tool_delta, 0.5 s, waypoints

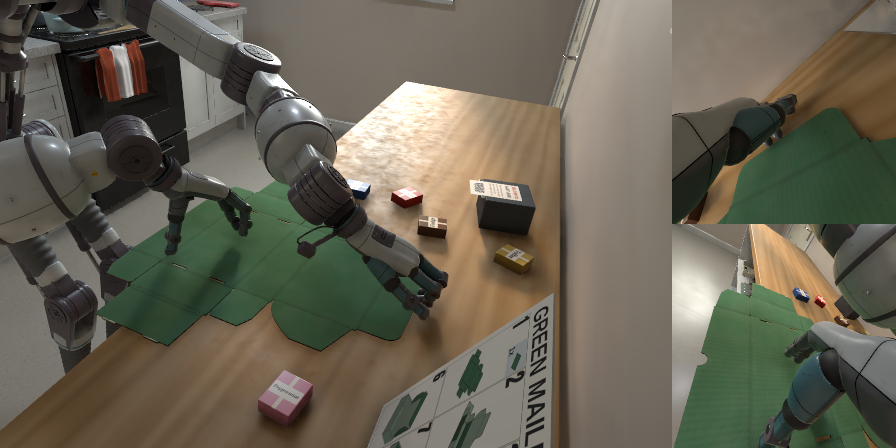R -220 534 798, 2 100 1, 79 -2 61, 119, tips 22 -14 152, 30 130 154, 6 130 154. L 153 571 679, 23 97 12, -94 18 30, 0, tips 83 -118 99, 33 -100 130, 7 -104 137. Base. Camera 1416, 4 52 85, 100 -7 0

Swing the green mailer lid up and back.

R498501502500501500500t500500500i500500500m500500501 L501499503499500500500i500499500m500499501 B502500500
